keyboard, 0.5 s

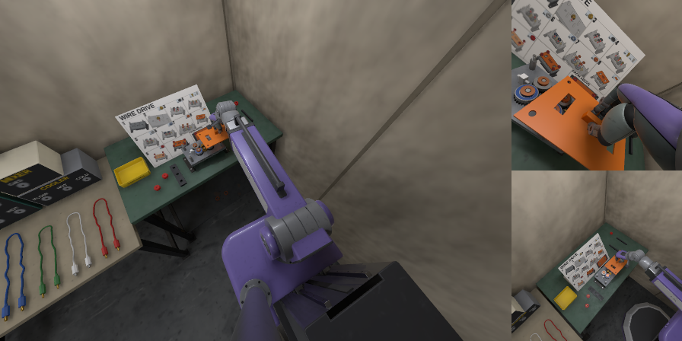R -197 670 636, 0 100 1, -61 -1 79, 7, tips 15 37 122, 23 60 122, 6 59 123, -8 29 65, -17 31 57. Base. Camera 826, 0 86 50, 100 0 0

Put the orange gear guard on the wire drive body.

> a74 f2 s40 q1 x7
